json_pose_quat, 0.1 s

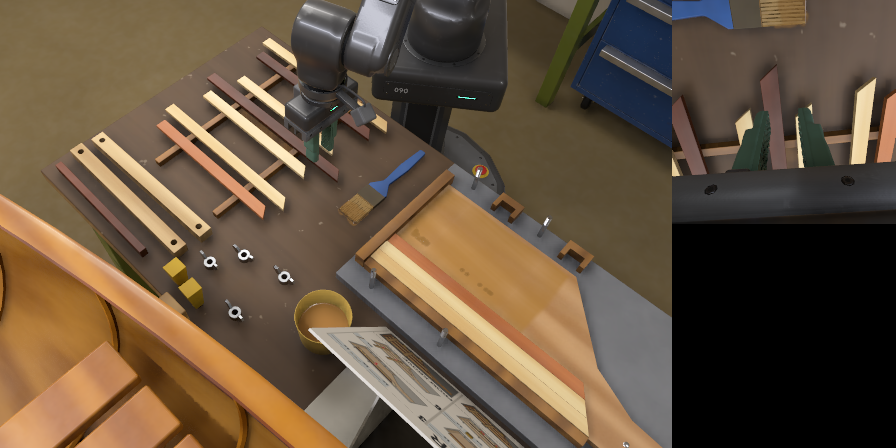R 425 -193 72, 5 -2 -100, 81 -58 5, 24. Base. Camera 1040 -97 846, -52 -6 -85, -14 99 2
{"arm": {"position": [0.425, -0.193, 0.072], "rotation": [0.022, 0.890, 0.456, 0.015], "gripper": 0.024}, "base": [0.000, 0.000, 0.000]}

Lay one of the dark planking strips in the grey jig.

{"arm": {"position": [0.393, -0.233, 0.068], "rotation": [0.011, 0.890, 0.456, 0.007]}}
